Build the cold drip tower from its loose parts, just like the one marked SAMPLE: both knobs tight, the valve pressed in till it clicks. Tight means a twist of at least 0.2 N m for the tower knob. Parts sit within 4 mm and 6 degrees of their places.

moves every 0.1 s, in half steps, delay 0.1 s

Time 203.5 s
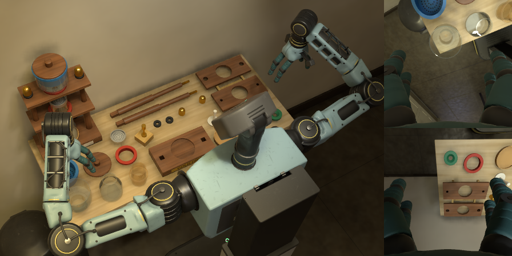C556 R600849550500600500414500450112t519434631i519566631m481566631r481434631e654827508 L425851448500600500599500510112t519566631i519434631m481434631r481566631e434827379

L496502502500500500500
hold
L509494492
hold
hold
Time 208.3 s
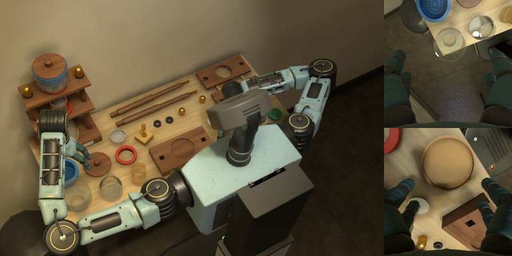C556 R550904519500600500483500401091t519446631i519554631m481554631r481446631e625838533 L422851450500600500599500510112t519566631i519434631m481434631r481566631e432827381

R544494491
R548502489
R537506492
R522506494
hold
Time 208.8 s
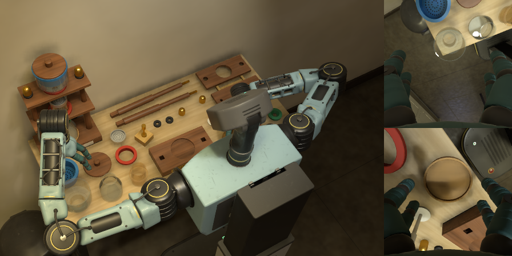C556 R557903517500600500483500401091t519446631i519554631m481554631r481446631e632837529 L422851450500600500599500510112t519566631i519434631m481434631r481566631e432827381

hold
hold
hold
R503514499
R503528499
R504540498
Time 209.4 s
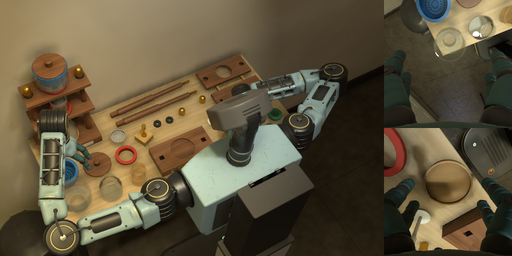C556 R558904517500600500483500401091t519446631i519554631m481554631r481446631e633837528 L422851450500600500599500510112t519566631i519434631m481434631r481566631e432827381

R504542498
R503532499
R503518499
hold
hold
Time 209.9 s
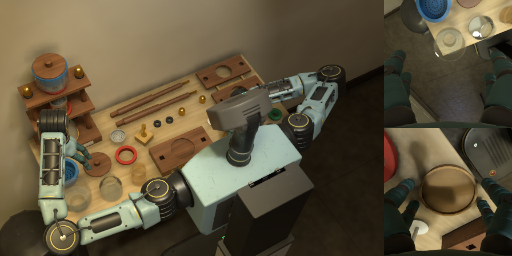C556 R558911517500600500483500401091t519446631i519554631m481554631r481446631e632839529 L422851450500600500599500510112t519566631i519434631m481434631r481566631e432827381

hold
Rt500506500i500495500m500495500r500505500 L520512505500504500500t500494500i500506500m500506500r500494500
Rt500512500i500489500m500489500r500511500 L538526511500512500500t500488500i500512500m500512500r500488500
Rt500511500i500489500m500489500r500511500 L557550517500536500500t500488500i500512500m500512500r500488500
R501496498t500502500i500497500m500497500r500503500 L569568521500560500500t500489500i500511500m500511500r500489500
R501480498t500508500i500488500m500487500r500512500 L578586525500574500500t500489500i500511500m500511500r500489500
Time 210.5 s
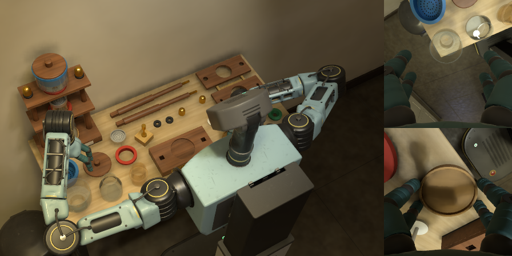C556 R558911517500600500483500401074t519456631i519546631m481547631r481454631e632840529 L426855452500600500600500504095t519555631i519444631m481444631r481556631e432827381

R498460499t500516499i500477498m500475498r500523498 L584596526501580498500t500489500i500511500m500511500r500489500
R487434495500496500500t500520498i500470496m500469496r500530496 L586602527501578498500t500489500i500511500m500511500r500489500
R468420488500494500500 L586602527501572498500t500489500i500511500m500511500r500489500
R437430477500488500500 L576592524501562498500t500496500i500511500m500511500r500489500
R411450469500484500500t500517499i500473497m500472497r500526497e398490552 L565578519501552498500t500495500i500504500m500504500r500496500
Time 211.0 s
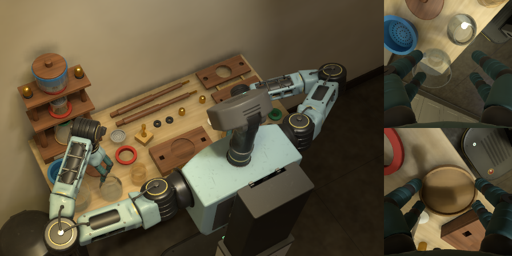C556 R557905517500600500484500401070t519458631i519544631m481544631r481456631e631837529 L440871456499600499592500460067t519540631i519458631m481458631r481542631e431829383

R392470463499478502500t499516499i500474497m500473497r500525497 L544552512501536498500i500505500m500505500r500495500
R383484459499474502500t499515499i500475497m500474497r500524497 L526528506t500495499i500507499m500507499r500494499
R379492457499472502500i500476498r500524498 Lt500498500i500503500m500503500r500498500
R377500456499470502500m500475498
R380506456499472502500r500523498 Lr500501500
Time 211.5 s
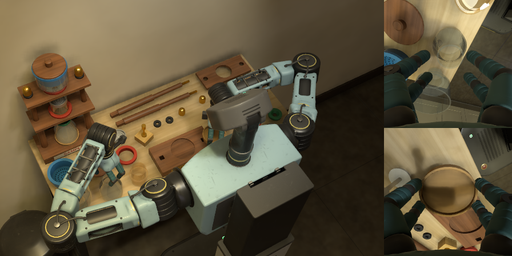C556 R537896511500600500498500400070t519458631i519544631m481545631r481456631e608837539 L450883460500600499577500436048t519532631i519468631m481468631r481532631e429832387

R382512457501474503500 Li500499500m500499500
R395516462501478503500
R412518467501482503500e405510484
R441514477e438504487
hold
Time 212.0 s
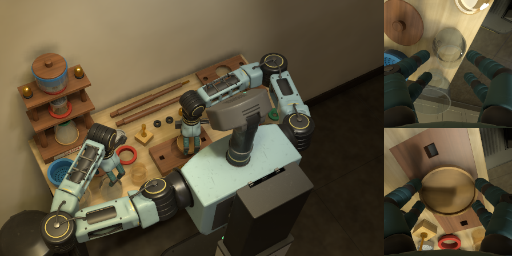C556 R515899503501600500515500401070t519458631i519544631m481545631r481456631e582840538 L450883460500600500577500436049t519533631i519467631m481467631r481533631e429832386

hold
hold
hold
hold
R503502499 L504518498
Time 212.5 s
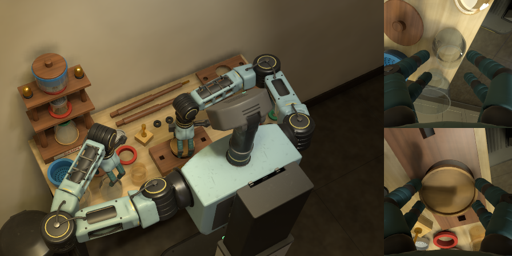C556 R511900501500600500517500402070t519458631i519544631m481545631r481456631e578840537 L450883460500600500577500436050t519533631i519467631m481467631r481533631e429831386

R504504500 L505538496502500501500
R505506499 L505552496
R505508499 L505554496
R505512499 L504540498
R504516498
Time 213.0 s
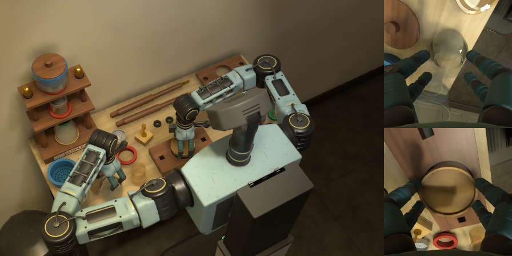C556 R511901501500600500517500402070t519458631i519544631m481545631r481456631e579840537 L450891459500600500577500436050t519533631i519467631m481467631r481533631e430832386

R503516499
R503514499
R503510499
hold
hold
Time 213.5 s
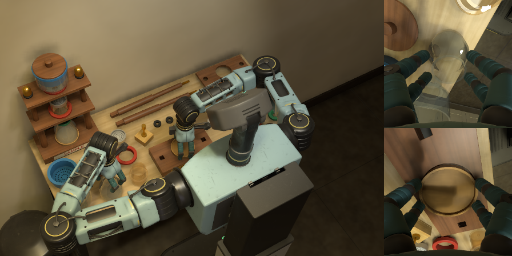C556 R511904501500600500517500401070t519458631i519544631m481545631r481456631e579841537 L450893459500600500577500436050t519533631i519467631m481467631r481533631e430832386

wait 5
L504498500
hold
hold
hold
hold
Rt500507500i500488500m500487500r500512500 Lt500488500i500512500m500512500r500488500
Rt500501500i500501500m500501500r500501500
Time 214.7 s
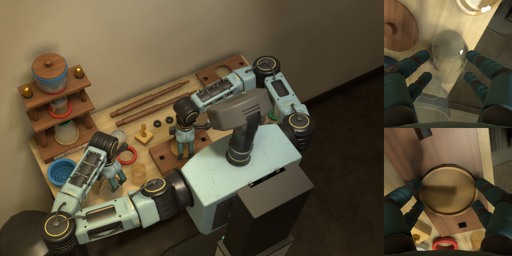C556 R511904501500600500517500401070t519458631i519544631m481545631r481456631e579842537 L450893459500600500577500436050t519533631i519467631m481467631r481533631e430832386

Rt500498500i500502500m500502500r500498500 Lt500495500i500508500m500508500r500492500
Rt500496500i500504500m500504500r500496500 Lt500496498i500507498m500507498r500494498
Rt500489500i500508500m500508500r500491500 Lt500490496i500515494m500515494r500486495
Ri500508500m500509500r500491500 Lt500487495i500518493m500518493r500483493
Rt500494500i500504500m500504500r500495500 Lr500484494
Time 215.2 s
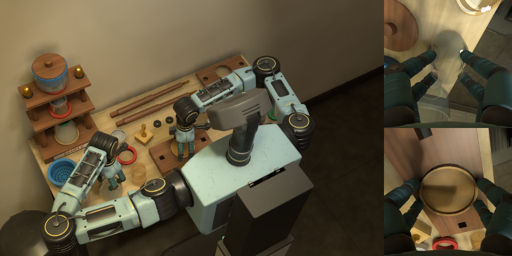C556 R511904501500600500517500401081t519452631i519549631m481550632r481452631e579842537 L450893459500600500577500436030t519523631i519477631m481477631r481523631e430832386

Rt500499500 Lt500489497i500516495
Lr500485495
hold
R504490500 L503484499
R509472501 L503462499
R535464504501502498500 L503428499
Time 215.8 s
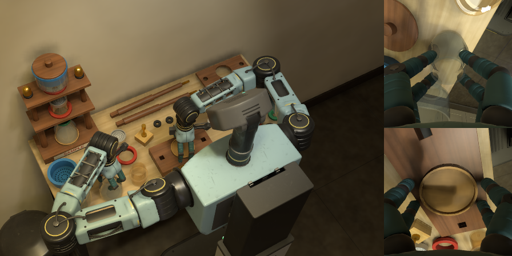C556 R511904501500600500517500402090t519446631i519553631m481554632r481447631e579842537 L450893459500600500577500436028t519522630i519478630m481477630r481522630e430832386

R574470508501506498500 L503394499500502500500
R610484518500510500500 L506370501500510500500i500518494m500518494r500483495
R632492528500512500500 L510358506498520499500t499487496i500520492m500520492r500481493
R641498540500514500500 L531372518498534499500t499485495i500523491m500523491r500478492
R640500549499514497500 L557404538498550499500i500524490m500524490r500477490e471508601
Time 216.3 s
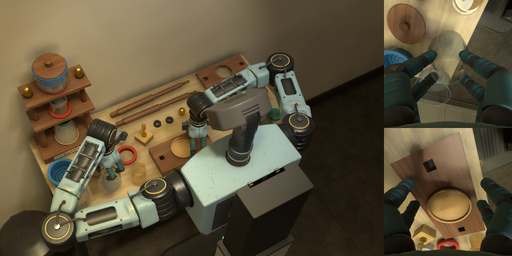C556 R524899504499600500513500401090t519446631i519553631m481554632r481447631e593839539 L451873460500600501574501433028t519522630i519478630m481478630r481522630e429830387

R638502557499516497500 L585442557498566499500e471512633
R636502565499516497500 L605474570500582500500r500477491e481510656
R634502571501516498500 L617496577500590500500e491496659
R632502575501516498500 L621510578500592500500e504486655
R631502577501516498500 L623520579500592500500
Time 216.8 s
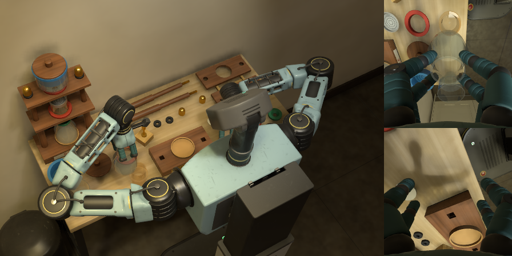C556 R551899515499600500503500400090t519446631i519553631m481554632r481447631e625836533 L465862470500600500539500408028t519522630i519478630m481478630r481522630e425832411

R629504577501518498500 L621528578500596500500
R628506579501518498500e576486433 L621534578501594498500e545490642
R628508579501516498500e585486402 L619538578501588498500e554492633
R626510578500514500500e572490408 L615544576501576498500
R626512578500514500500e559492414 L613550575501568498500
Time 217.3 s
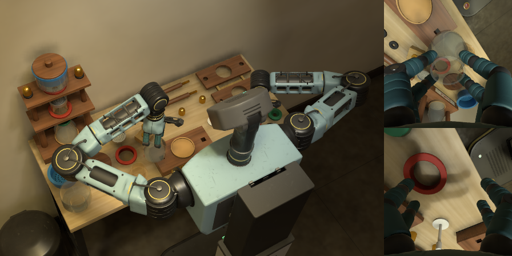C556 R575900531500600500492500400090t519446631i519553631m481554632r481447631e649832515 L489867486500600499478499403028t519522630i519478630m481478630r481522630e431830440

R617514573500512500500e541492434 L608554570504560498500
R603514565501512498500 L595554563504554498500
R577510550 L572544547504542498500
R548506528 L544528528
L519514511503514499500
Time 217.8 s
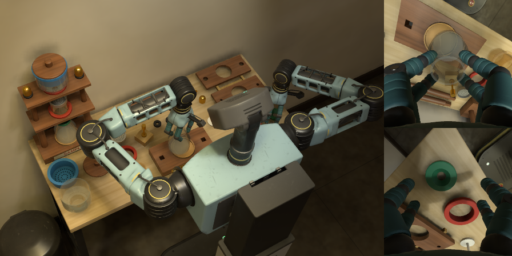C556 R597903545499600499484499401090t519446631i519553631m481554632r481447631e657831501 L509877500499600498441498419028t519522630i519478630m481478630r481522630e445832460

L506504501
L501500498501502498500
hold
hold
R499514497502502501500t499512500i500489500m500489500r500511500 L498504499501500498500
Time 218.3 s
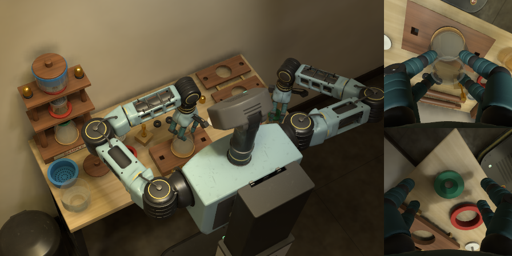C556 R600903547500600500484500401090t519446631i519553631m481554632r481447631e658831500 L511879501500600499436499423028t519522630i519478630m481478630r481522630e447833462

R499530495 L497510498
R497544494t500512500i500490500m500490500r500510500 L498516496
R499546495t500505500i500491500m500490500r500510500 L499518497
R499534497501500498500t500505500i500496500m500496500r500504500 L499520497
Ri500496500m500496500r500504500 L499520497
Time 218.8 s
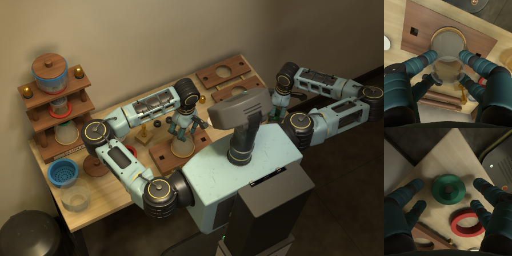C556 R599908546500600500483500402067t519459631i519543632m481543632r481457632e657831501 L511881501500600500436500423028t519522630i519478630m481478630r481522630e446835462

R499506497
Rt500508499i500487498m500487498r500513498
Rt500503499i500497499m500497499r500503499 L499502497
Rt500499500i500501500r500499500
Rm500504500
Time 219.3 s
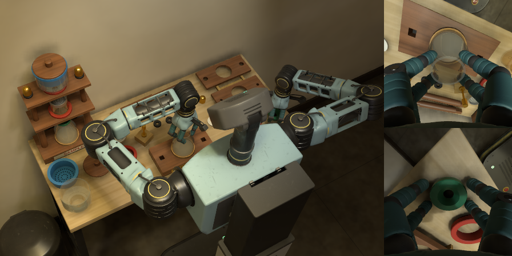C556 R599911546500600500483500402049t518467630i519532631m481533631r481468631e657831502 L511884501500600499436500423028t519522630i519478630m481478630r481522630e446836461

hold
Ri500501500
hold
hold
R497498498
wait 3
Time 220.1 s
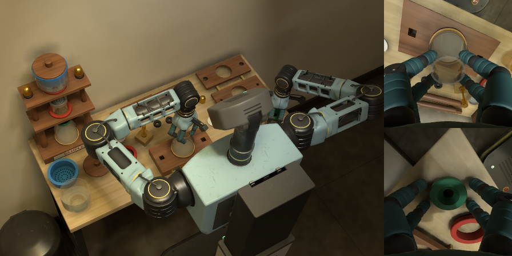C556 R599911546500600500483500402056t518464631i519536631m481536631r481464631e657831502 L511884501500600500436500423028t519522630i519478630m481478630r481522630e446836461

hold
Rt500512500i500488500m500488500r500512500 L499500497t500492497i501512496m501512496r501488496
Lt500500499i500500499m500499500r500499500
Rt500502500i500497500m500497500r500503500 Lt500502500i500498500m500498500r500502500
Rt500507498i500488497m500488498r500512497 Lt500504500i500496500m500496500r500504500
Rt500514496i500478493m500479494r500521493 Lt500511500i500490500m500490500r500511500
Rt500519494i500472490m500472490r500528490 Lt499515501i500486501m500486501r500515501
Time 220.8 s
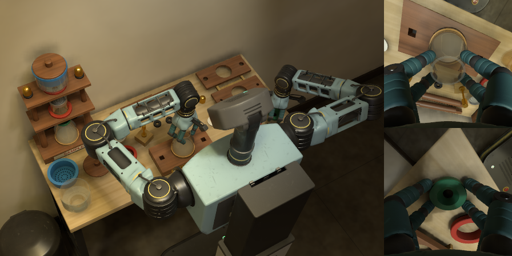C556 R599911546500600500483500402040t518472631i519528631m481528631r481472631e656831502 L511884501500600500436500423033t519524630i519475630m481475630r481524630e446836461

Rt500511497i500482494m500482494r500518494 Lt499510501i500489501m500490501r500511501
Ri500482495r500517495 Li500494500r500505500
Li500499500r500501500
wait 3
R499486497 L499488497
R499464497 L499468497
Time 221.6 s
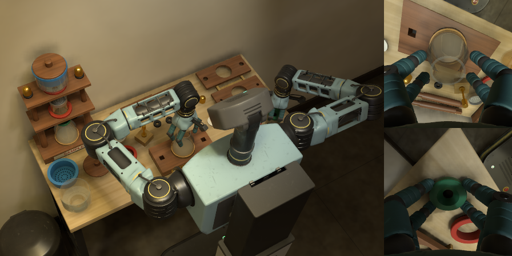C556 R599911546500600500483500402036t519474630i519526631m481526631r481475631e657831502 L511884501500600499436500423058t518537631i519463631m481463631r481537631e446836461

R496434495 L489448498501490498500
R491406492 L473436498500472500500
R472398484500494500500t500512497i500479493m500480493r500520493 L443438499500452500500
R445408470500482500500t500514496i500476492m500477492r500523492 L409448498500434500500
R420426458498472499500t499516495i500474490m500474490r500525490 L383460506502422501500
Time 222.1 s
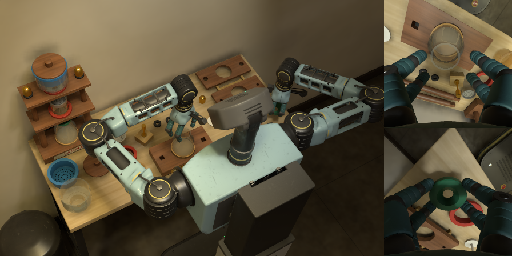C556 R598901546500600501483501402036t519474630i519526631m481526631r481475631e658830500 L509876501501600500442500418058t518537631i519463631m481463631r481537631e444832460

R401438447498464499500 L370468517500416500500
R391446441498462499500r500525491 L364474527499414502500
R387448439500460500500 L364478534499412502500
R386450438499460502500e456500560 L363484529501412503500e471486451
R384450437499460502500e417496595 L361490516501412503500
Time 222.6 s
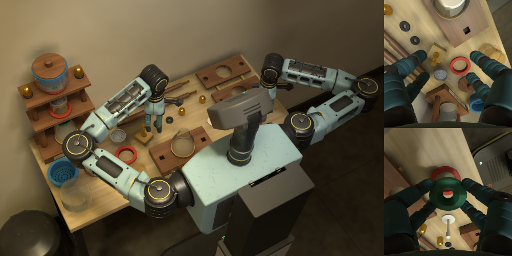C556 R580887537501600501505501400035t519475630i519526631m481525630r481475630e652830511 L484869505501600500497500400058t518537631i519463631m481463631r481537631e435830448

R382450436497460501500 L367498501501420503500
R382450436498458499500 L382502489501430503500
R381452438498456499500 L411504485501448503500
R384456437499454502500 L447502488501468503500
R386462438499454502500e366478563
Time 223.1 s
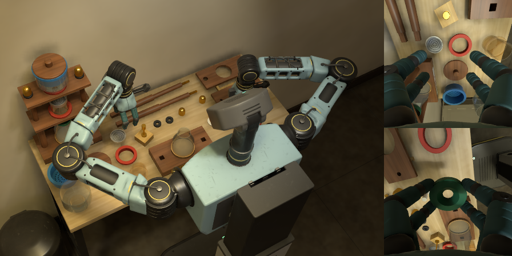C556 R557877525500600501532501405035t519475630i519526631m481525630r481475630e633828529 L460868507500600501547500412058t518537631i519463631m481463631r481537631e430829438

R389470440499452502500e367476550 L493500496500494500500
R387478439499456502500
R384486437499460502500
R381494435499464502500
R377504433499466502500
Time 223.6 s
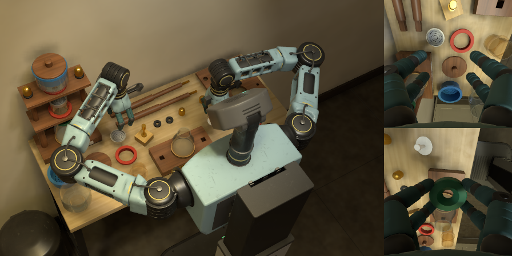C556 R535871514501600500559500419035t519475630i519526631m481525630r481475630e606824539 L457868506500600501553500415058t518537631i519463631m481463631r481537631e429829436

R384514437499468502500
R397520442499470502500e381504486
R423520457500476504500e414504485
R453512473e449502489
R479506488e480502495 L503498499
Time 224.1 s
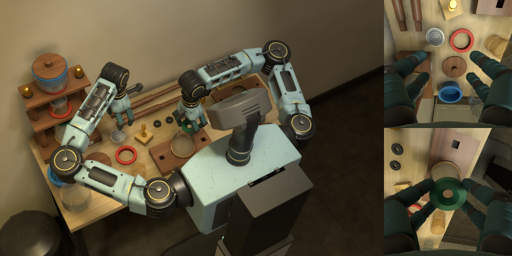C556 R514873503501600500574499433035t519475630i519526631m481525630r481475630e581824538 L456868506500600501553500415058t518537631i519463631m481463631r481537631e429829436

Re494502499
Rt500510498i501482494m501482494r501517495
Ri501482495m501482494r501516495
Ri501482495m501482494r501517495
R503504499i501483495m501483495r501517495
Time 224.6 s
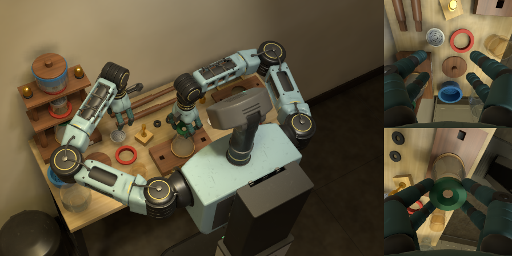C556 R511874501500600500576500435035t519474630i519526631m481525630r481474631e578824538 L456868506500600501553500415058t518537631i519463631m481463631r481537631e429829436

R503508499
R503514499
R503518499498500499500
R503522499
R503522499
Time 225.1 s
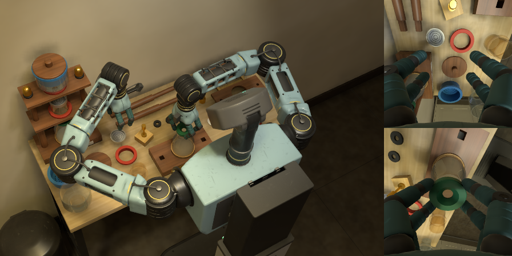C556 R511876501500600500576500435036t519474630i519526631m481525630r481474631e578825538 L456868506500600501553500415058t518537631i519463631m481463631r481537631e429829436

R503520499
R503514499
R503510499
Rt499510498i501482495m501483495r501517495
Ri501482495m501483495r501517495
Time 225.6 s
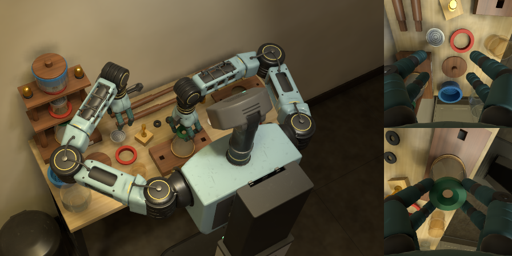C556 R511880501500600499576499435036t519474630i519526631m481525630r481474631e578827538 L456868506500600501553500415058t518537631i519463631m481463631r481537631e429829436

Ri501483495m501483495r501517495
Rt499512497i501480494m501480493r501520494
Rt499514496i501477492m501477492r501523492
Rt499516495i501474490m501475490r501525490
Rt500508498i501487496m501487496r501513496
Rt500499500i500501500m500501500r500499500
Rt500497500i500502500m500502500r500498500
Rt500496500i500504500m500504500r500496500
Rt500489500i500511500m500511500r500489500
Rt499488500i500513500m500514500r500487500
Rt499492501i500509501m500509501r500491501
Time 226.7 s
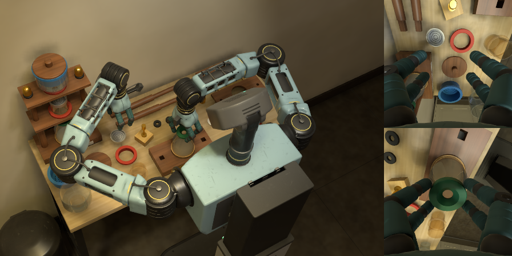C556 R511880501500600499576499435043t519470630i519529631m481529630r481471630e578828538 L456868506500600501553500415058t518537631i519463631m481463631r481537631e429829436

Ri500504500
Rr500499500
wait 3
R501488498
R501470498
R493450512502502501500
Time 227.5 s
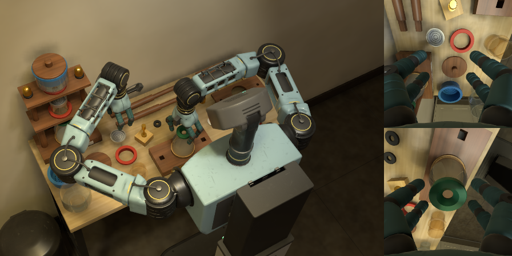C556 R511880501500600499576499435063t518460631i519539631m481539631r481461631e578827538 L456868506500600501553500415058t518537631i519463631m481463631r481537631e429829436

R478434534502506501500
R461438563503512502500
R446460584503516502500e483478493
R438494598503518502500e477490491
R434526601505522503500
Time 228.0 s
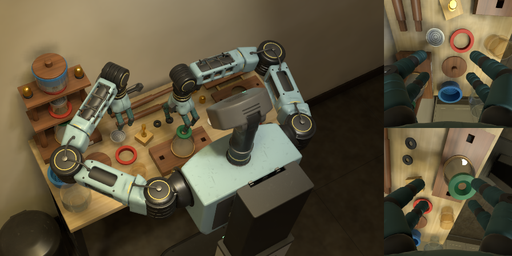C556 R507870507500600500574500433063t518460631i519539631m481539631r481461631e577823537 L456868506500600501553500415058t518537631i519463631m481463631r481537631e429829436

R434550601507524504500
R438566598507524504500
R440576595506524506500
R444582592508524507500
R446588589508522507500
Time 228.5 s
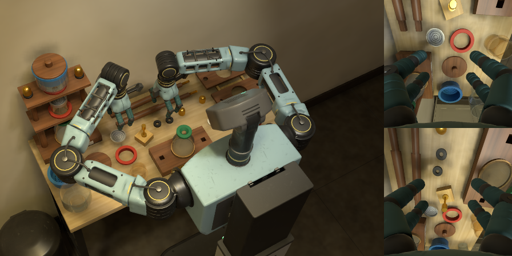C556 R493878528499600502562503422063t518460631i519539631m481539631r481461631e570826535 L456868506500600501553500415058t518537631i519463631m481463631r481537631e429830436

R449592584508520507500
R456594572507516504500
R469590554505512503500
R481572533e471532478
Re484516488
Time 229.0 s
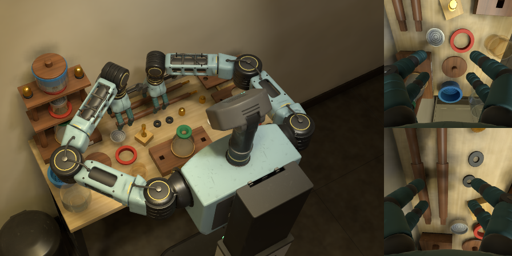C556 R483896544497600505552506415063t518460631i519539631m481539631r481461631e560835530 L456868506500600501553500415058t518537631i519463631m481463631r481537631e429830436

hold
R502508501
hold
hold
hold
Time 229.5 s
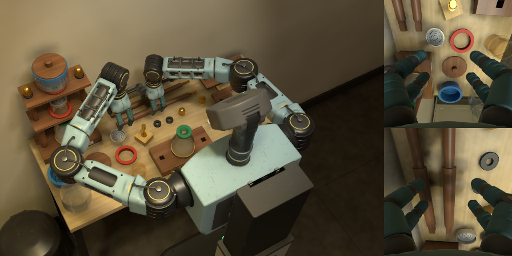C556 R481901546496600506550507414063t518460631i519539631m481539631r481461631e559837529 L456868506500600501553500415058t518537631i519463631m481463631r481537631e429830436

hold
hold
R504498500
hold
R505500499
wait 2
R503498499
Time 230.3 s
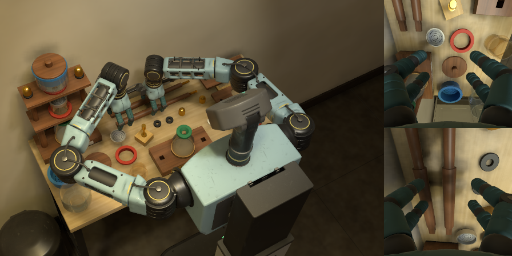C556 R482901546496600506550507414063t518460631i519539631m481539631r481461631e559837529 L456868506500600501553500415058t518537631i519463631m481463631r481537631e429830436

R503498499
R503502499t500506500i500494500m500494500r500506500
R501518498502500501500t500512500i500488500m500488500r500512500
R502538497t500512500i500488500m500488500r500512500
R502552497t500510500i500489500m500489500r500511500
R503556499t500505499i500492499m500492498r500508499
R503542499t500503500i500496500m500496500r500504500
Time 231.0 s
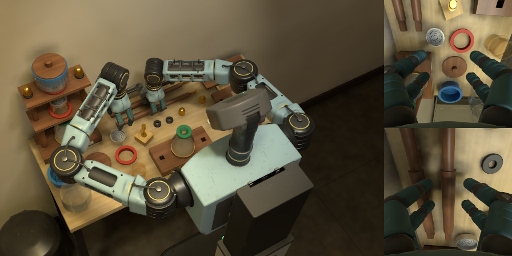C556 R482906546496600507550508414039t518473631i519528631m481528632r481472631e559839529 L456868506500600501553500415058t518537631i519463631m481463631r481537631e429830436

Rt500506499i500493499m500491498r500507499
Rt500511497i500485496m500483495r500515496
Rt500499500i500501500m500501500r500499500
Ri500505501
R503500499i500506502m500507502r500495502
